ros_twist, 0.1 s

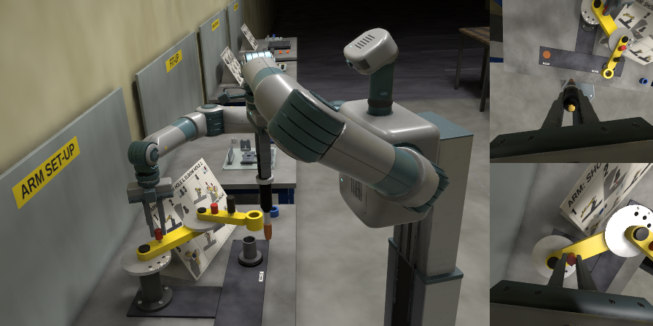R 693 -142 241, -1 1 -100, -100 3 1, 22. L 394 67 496, 0 -1 -100, 1 -100 1, 32. Base. Camera 604 1090 985, -14 -90 -41, -98 19 -7

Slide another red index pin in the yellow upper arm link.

right_twist: {linear: {x: 0.011, y: -0.014, z: -0.002}, angular: {x: 0.00, y: 0.00, z: 0.00}}
right_gripper: {position: 0.010}
left_twist: {linear: {x: 0.000, y: 0.000, z: 0.000}, angular: {x: 0.00, y: 0.00, z: 0.00}}
left_gripper: {position: 0.018}
cmd_vel: {linear: {x: 0.000, y: 0.000}, angular: {z: 0.00}}
